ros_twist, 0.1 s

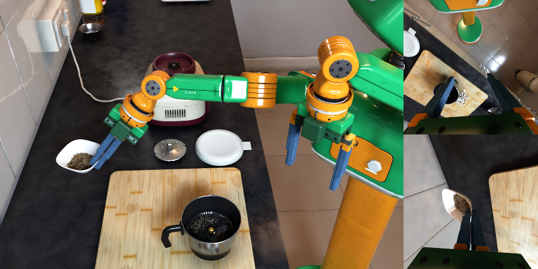R 520 -425 113, 54 -34 -77, -31 77 -55, 3. L 330 -17 223, 0 0 -100, 0 100 0, 80. Camera 864 207 775, -56 -52 -65, -68 74 0

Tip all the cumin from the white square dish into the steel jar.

right_twist: {linear: {x: -0.092, y: 0.140, z: 0.025}, angular: {x: -0.02, y: 0.08, z: 0.56}}
right_gripper: {position: 0.000}
left_twist: {linear: {x: 0.000, y: 0.005, z: 0.001}, angular: {x: 0.00, y: 0.00, z: 0.00}}
left_gripper: {position: 0.080}
